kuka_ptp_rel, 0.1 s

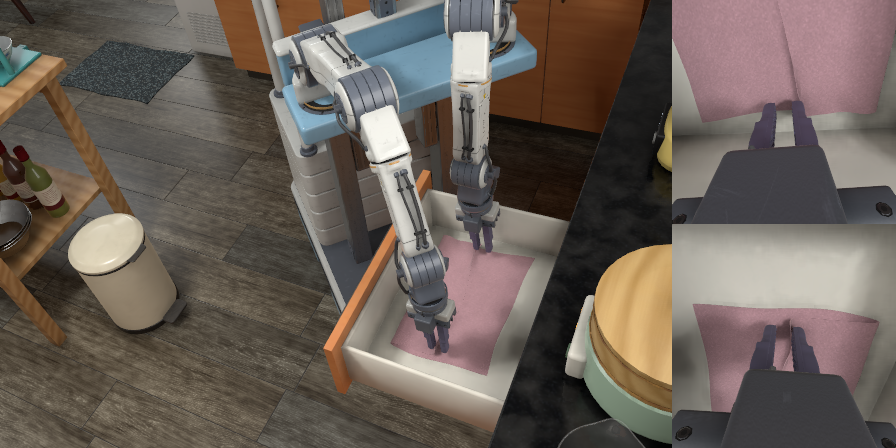R joints -1 65 83 5 29 42, 790 -167 730, 5 4 -100, -71 -70 -6, 16. L joints -30 56 114 -19 15 4, 604 20 731, -2 11 -99, -71 -70 -6, 16. Torso joints 696. Camera 1457 -400 1889, -67 9 -74, 31 94 -16

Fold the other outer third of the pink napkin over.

R: PTP_REL {A1 -1.88, A2 0.80, A3 -2.85, A4 -2.06, A5 1.67, A6 3.55}
L: PTP_REL {A1 2.43, A2 0.05, A3 -1.67, A4 1.70, A5 1.62, A6 -4.20}
